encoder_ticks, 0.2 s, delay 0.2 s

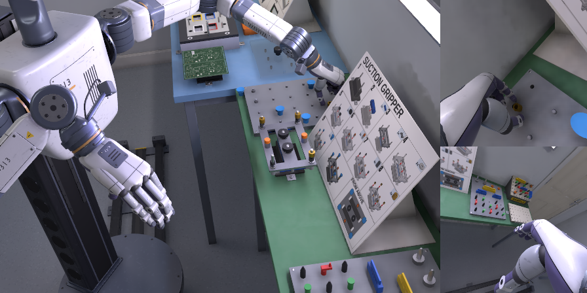R joints 89 63 -55 123 76 -99 54, 477 -263 1129, 0 0 -100, 100 0 0, 96, tips 15 -12 123, 21 106 124, 4 106 125, -13 107 122, -28 104 102. L joints 84 74 -102 86 62 -43 46, 588 515 849, 0 1 -100, -95 -30 0, 15, tips 15 -26 125, 15 -69 125, 7 -43 74, -10 -40 66, -22 -39 59. Torso joints 657. Base. Camera 934 -709 1754, -40 65 -64, 89 45 -10
3057,2767,1426,3449,2917,922,2659,96,15,-12,123,21,106,124,4,106,125,-13,107,122,-28,104,102,3000,2886,893,3032,2753,1560,2568,15,15,-26,125,15,-69,125,7,-43,74,-10,-40,66,-22,-39,59,657,0,0,2048

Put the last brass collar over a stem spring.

3058,2765,1426,3448,2917,921,2659,96,15,-12,123,21,106,124,4,106,125,-13,107,122,-28,104,102,2999,2885,892,3031,2754,1561,2567,5,15,-33,125,16,-61,126,7,-43,74,-10,-40,66,-22,-39,60,657,0,0,2048
